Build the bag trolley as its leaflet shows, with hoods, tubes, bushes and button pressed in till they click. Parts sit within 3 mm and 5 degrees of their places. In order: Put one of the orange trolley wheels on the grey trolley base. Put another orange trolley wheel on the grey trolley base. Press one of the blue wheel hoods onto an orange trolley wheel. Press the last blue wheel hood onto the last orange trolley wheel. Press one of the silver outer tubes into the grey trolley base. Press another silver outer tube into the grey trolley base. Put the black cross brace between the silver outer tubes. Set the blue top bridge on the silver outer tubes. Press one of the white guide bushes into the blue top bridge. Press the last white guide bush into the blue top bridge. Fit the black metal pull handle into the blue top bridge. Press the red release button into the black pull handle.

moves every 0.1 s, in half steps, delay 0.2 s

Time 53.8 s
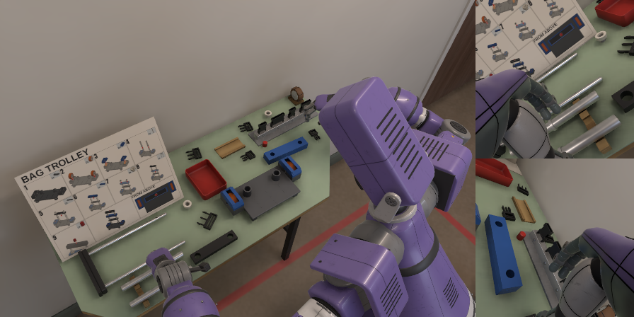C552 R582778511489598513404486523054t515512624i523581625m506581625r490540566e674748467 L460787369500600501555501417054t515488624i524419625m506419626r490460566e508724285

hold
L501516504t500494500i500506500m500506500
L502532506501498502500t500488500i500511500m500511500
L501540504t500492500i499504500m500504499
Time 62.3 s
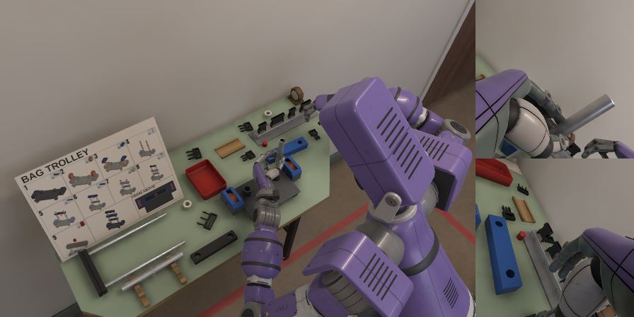C552 R582778511489598513404486523054t515512624i523581625m506581625r490540566e674748467 L542768461565500576576500435012t517467624i524440626m507440625r490457556e525784336

hold
L500500500t501477491i498512495
R497496499498504501500 Lt501486496i499508498m499506498
R491486497494514502500 L497500499t500498500i500501500m500501500
R480480490490522501500 Lt500501500i500499500m500499500
R467490483488528502500 L497500497t500501500i500498500m500498500
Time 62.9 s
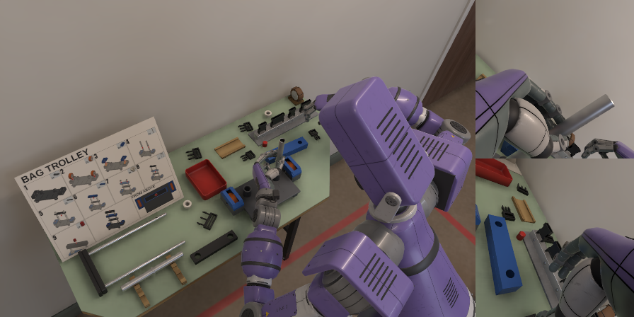C552 R582778511489598513404486523054t515512624i523581625m506581625r490540566e674748467 L542768461565500576576500435012t516467624i524440625m507440625r490457556e524784336

R458502476487534504500 L491500490t500501499m500498499
R458510474487534504500 L479498475498500501500t500502500i500497500m500497500
R458516474484534503500 L465496459496500506500t500507500i500492500m500493500r500501503
R458520476484534503500 L452498444486502515500r500502506
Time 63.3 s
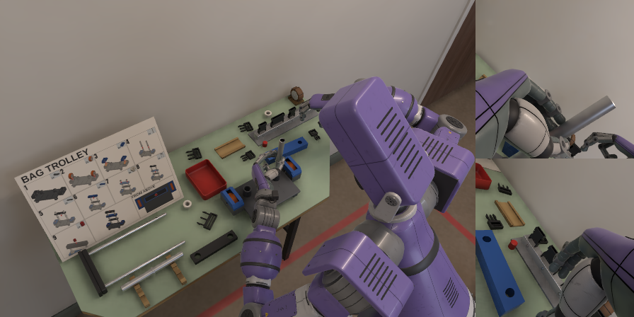C552 R576776508489599508410487541054t515512624i523581625m506581625r490540566e671747470 L541768460565500576576500435016t516469625i524438626m507438625r490457556e524784334

R459522478487534504500 L445498434480506521500t499505500m500495500r500503507
R461524477487534504500 L441496431477506525500r500501506
R463528478486534502500 L438498434475506527500r500500504
R467532482486532502500 L437502437475506527500
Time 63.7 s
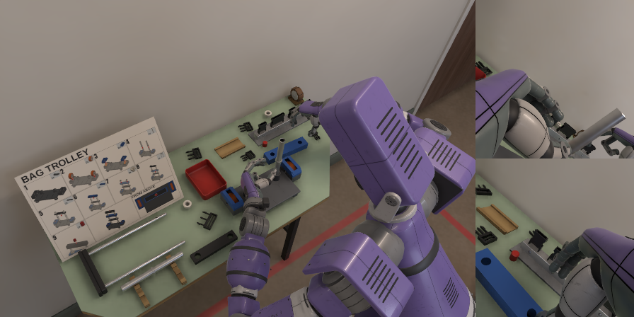C552 R566780502487599499426491567054t515512624i523581625m506581625r490540566e662754472 L531768448565513574575502434030t516476624i524430626m507431625r490459561e512772323

R475532487489530504500 L436506439475506527500r500500502
R482528489491524503500 L432508440475506527500
R489522493492516503500 L431510443475506527500e474376471
R497512497496508501500 L434512446477504525500e484388482
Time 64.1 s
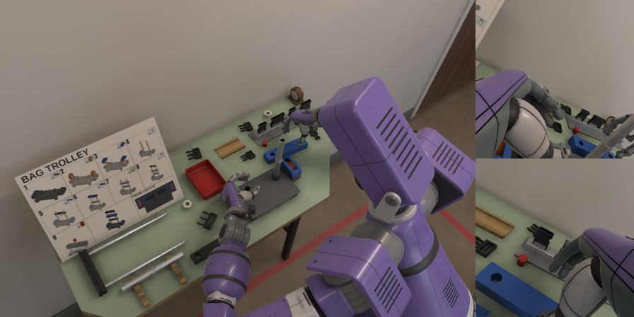C552 R559786498483598492445497583054t515512624i523581625m506581625r490540566e651764470 L518770434563539567572504431031t515476624i524430626m507430625r490459565e499747311

L437512449477504525500e493406485
L434514446475504527500e500422487
R500500500 L433516444473506528500e506452485
L432518442473506528500e511476475
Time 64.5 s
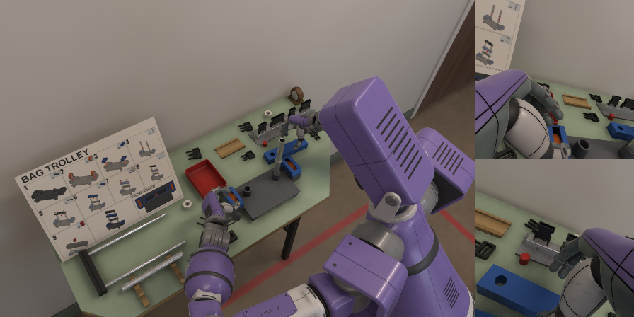C552 R557789497482598490451500587054t515512624i523581625m506581625r490540566e649767468 L502773422555561557569506428031t515476624i524430626m507430625r490460566e495724306

L432520440473506528500e511490477
L431518443475506527500e510494480
L431516445475506527500e508492485
L434518446473506528500
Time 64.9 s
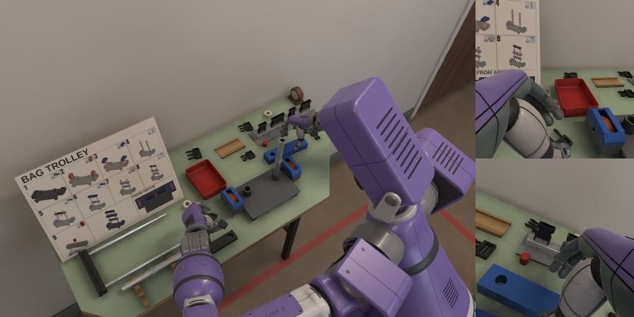C552 R557789497482598490451500587054t515512624i523581625m506581625r490540566e649767468 L487778409542580542565505424031t515476624i524430626m507430625r490460566e497717301

L431518445473504528500
L432520447475504527500
L432520449475504527500
L435520450475504527500
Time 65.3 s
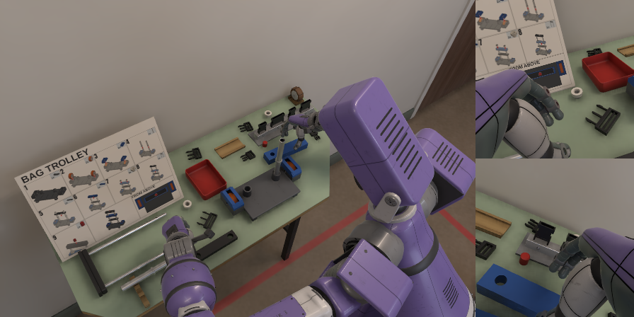C552 R557789497482598490451500587054t515512624i523581625m506581625r490540566e649767469 L472782396526594524561504421031t515476624i524430626m507430625r490460566e499716298

L440518452477504525500
L451516459482504521500e499494503
L463512472488504515500
L481504487494502508500
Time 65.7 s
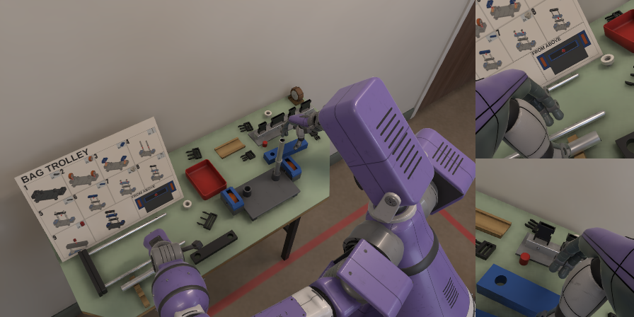C552 R557789497482598490451500587054t515512624i523581625m506581625r490540566e649767469 L458786386509599509558502419031t515476624i524430626m507430625r490460566e499716298

hold
hold
hold
L503524501
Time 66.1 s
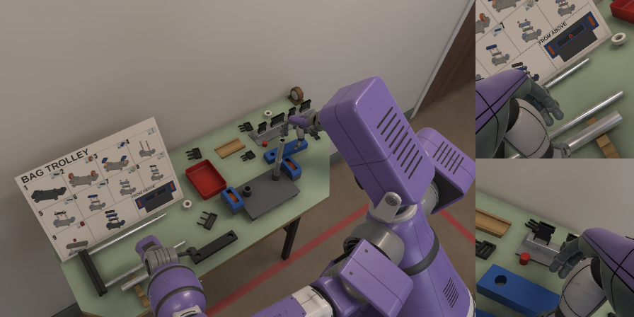C552 R557789497482598490451500587054t515512624i523581625m506581625r490540566e649767468 L452788380500600501556501417031t515476624i524430626m507430625r490460566e499716298

L503546501497500499500
L500554500
L498546501
L500528500
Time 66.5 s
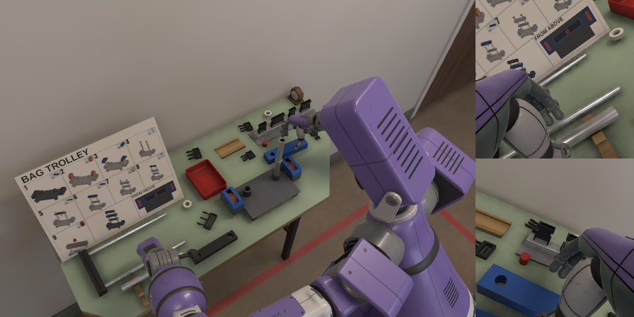C552 R557789497482598490451500587054t515512624i523581625m506581625r490540566e649767468 L452793381501600500556500417031t515476624i524430626m507430625r490460566e498717300

L500508500
hold
hold
Lt500495500i499507499m500505500
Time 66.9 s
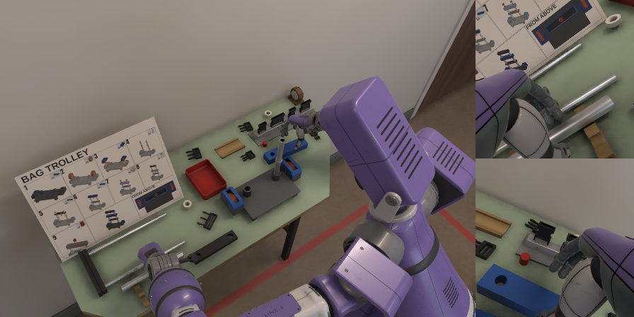C552 R557789497482598490451500587054t515512624i523581625m506581625r490540566e649767468 L452799381501600500556499417031t515476624i524430626m507430625r490460566e497718302

hold
Lt500495500i500506500
Lt500495500i500504500m500505500
Li500504500m500505500
Lt500496500i500506500m500505500
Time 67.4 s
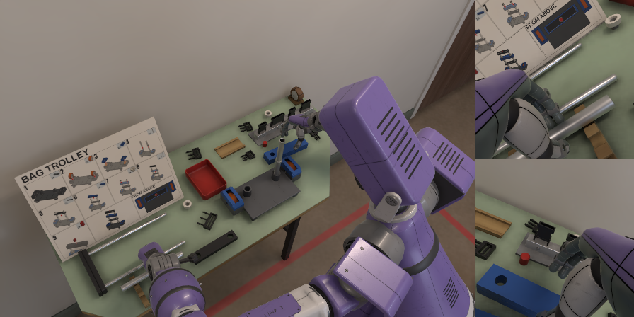C552 R557789497482598490451500587054t515512624i523581625m506581625r490540566e649767468 L452799381501600500556499417021t515472624i523436625m507435625r490460566e497718302

Lt499500500i500503500m500505500
Lt500499500i500501500m499500500
Lt501489497i499504498m499503498r500500499
Lt502479493i498508497m499507496r500500497
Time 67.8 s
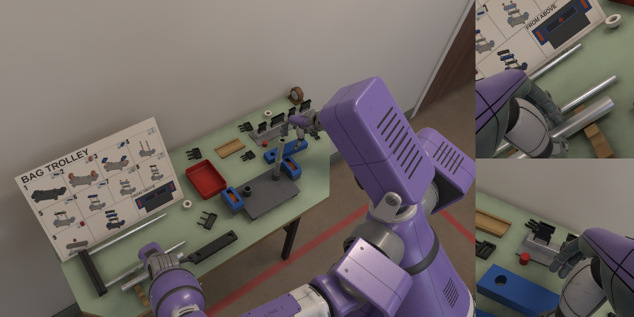C552 R557789497482598490451500587054t515512624i523581625m506581625r490540566e649767468 L452799381501600500556499417015t515470625i524440626m507440625r490460566e497718302

Lt503474490i498512495m500511495
Lt502476491r500500497
Li498513495m499511495r500500497
hold
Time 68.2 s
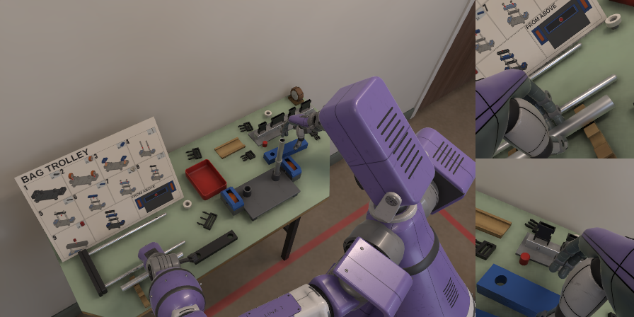C552 R557789497482598490451500587054t515512624i523581625m506581625r490540566e649767468 L452799381501600500556499417012t515467624i523440625m506440625r490459564e497718302

Li498512496r500500497
hold
Lr500499497
L501486502502498499500
L503462501505498496500
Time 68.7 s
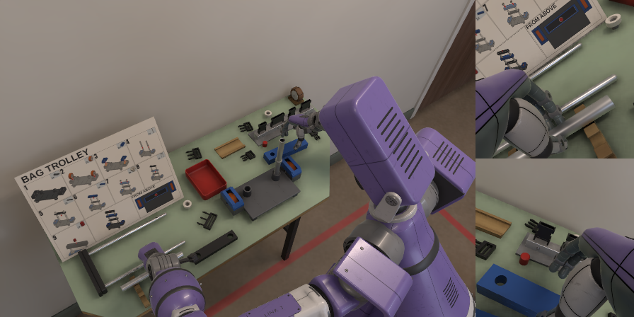C552 R557789497482598490451500587054t515512624i523581625m506581625r490540566e649767468 L452799381501600500556499417012t515467624i524441625m506441625r490459560e497718302

L508444506511498488500r500499498
L523436518518496479500
L536440532523496475500
L542444543525496473500
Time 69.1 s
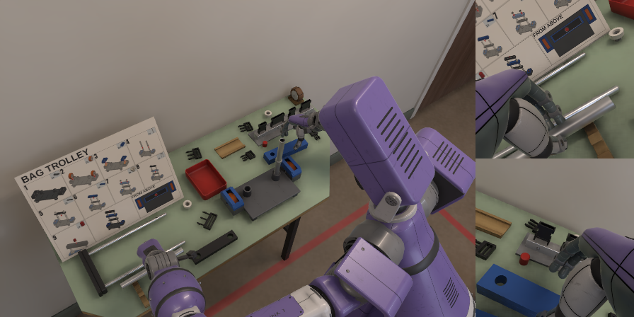C552 R557789497482598490451500587054t515512624i523581625m506581625r490540566e649767468 L452794381503600502557500418012t515467624i524441625m506440625r490458558e498717299

L546454550525496473500
L549462551525496473500
L551464553525496473500
L554464554525494473500
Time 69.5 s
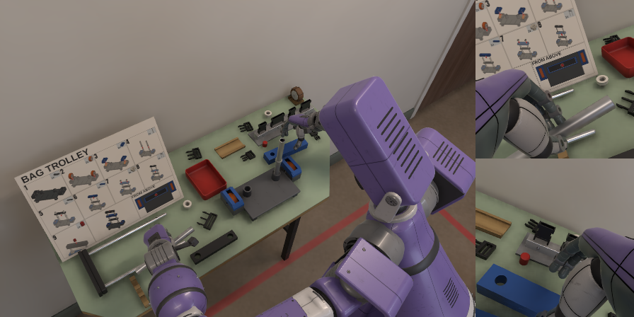C552 R557789497482598490451500587054t515512624i523581625m506581625r490540566e649767468 L462780391523595522561503421012t515467624i524441625m506440625r490458556e499717297

L556466553527494472500e496496506
L556468553527496472500
L554468554525496473500
L550472551525496473500
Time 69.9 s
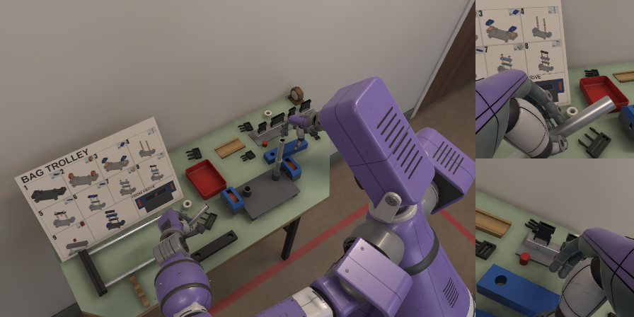C552 R557789497482598490451500587054t515512624i523581625m506581625r490540566e649767468 L474772403540583540564505424012t515467624i524441625m506440625r490458556e499717298

L552472550525494473500
L555470551525494473500
L557468553526496470500
L555472551525496473500
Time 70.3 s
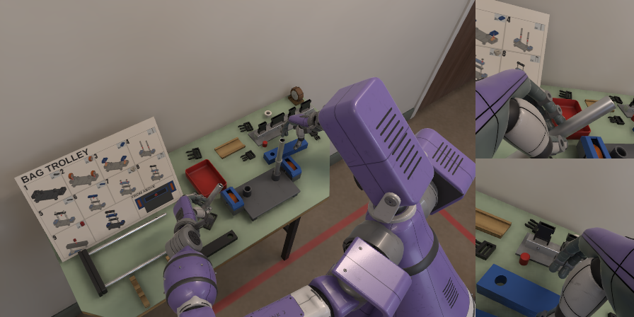C552 R557789497482598490451500587054t515512624i523581625m506581625r490540566e649767469 L485766413552567553568505426012t515467624i524441625m506440625r490458556e497719301

L556470553525494473500
L556468553525494473500
L559470556527496472500
L556476555525496473500
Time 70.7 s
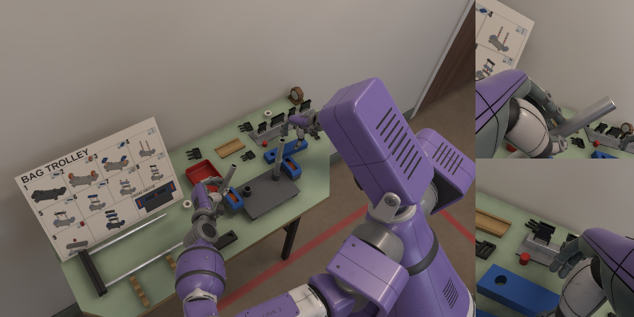C552 R557789497482598490451500587054t515512624i523581625m506581625r490540566e649767469 L499758427562541567572504430012t515467624i524441625m506440625r490458556e495724306

L556490553525494473500
L554510549525494475500e520610542
L539532536520496479500t504476491i497513495m500510496r500499500e535620529
L516544516511498488500e540598512
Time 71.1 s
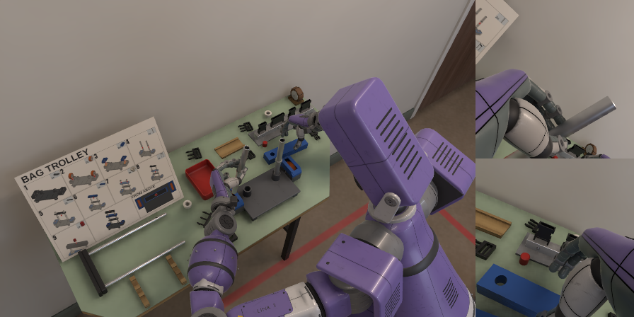C552 R557789497482598490451500587054t515512624i523581625m506581625r490540566e649767469 L510752437566518573574502433012t515467624i524441625m506440625r490458556e494736314

L506542504504498494500e532568502
Le516528499
L500506500
hold
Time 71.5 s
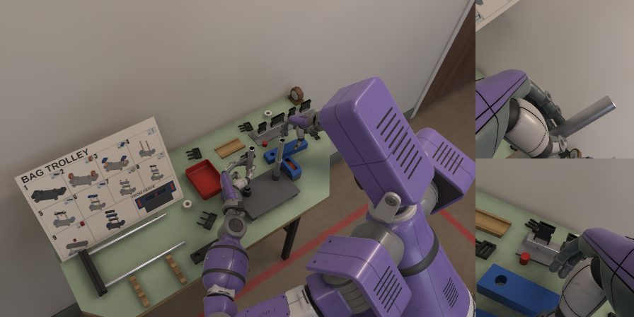C552 R557789497482598490451500587054t515512624i523581625m506581625r490540566e649767468 L517759444565500576576500435012t515467624i523441625m506441625r490457556e501756318

hold
hold
L501504502498502501500
L501506502
L500508500
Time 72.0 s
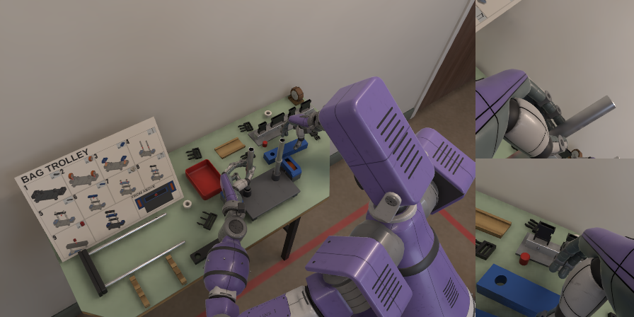C552 R557789497482598490451500587054t515512624i523581625m506581625r490540566e649767468 L517759444565500576576500435012t515467624i523441625m506441625r490457556e502757318

L499508498
L500510500
L500510500
L500510500
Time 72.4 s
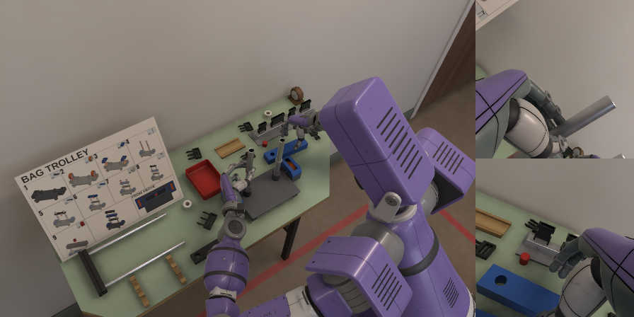C552 R557789497482598490451500587054t515512624i523581625m506581625r490540566e649767468 L517761444565501576576499435012t515467624i523441625m506441625r490457556e502758318

L500510500
L501508502
L501510502
L500510500
